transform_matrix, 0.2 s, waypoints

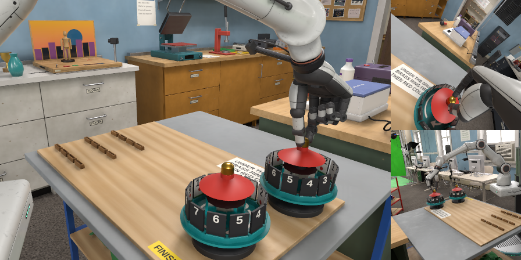R 809 79 195, -3 -3 -100, 91 42 -4, 8, tips 21 46 176, 22 88 179, 9 63 102, -14 59 91, -31 57 82. Base. Camera 335 -515 465, 29 89 -34, 95 -31 2
matrix: -0.418 0.908 -0.028 0.809 0.908 0.417 -0.035 0.079 -0.020 -0.040 -0.999 0.195; gripper: 0.008; thumb: 0.021 0.046 0.176; index: 0.022 0.088 0.179; middle: 0.009 0.063 0.102; ring: -0.014 0.059 0.091; little: -0.031 0.057 0.082
base: 0.000 0.000 0.000

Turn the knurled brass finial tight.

matrix: -0.417 0.908 -0.028 0.809 0.908 0.417 -0.034 0.079 -0.019 -0.040 -0.999 0.195; gripper: 0.016; thumb: 0.022 0.040 0.176; index: 0.022 0.091 0.179; middle: 0.009 0.063 0.101; ring: -0.014 0.059 0.090; little: -0.030 0.057 0.082
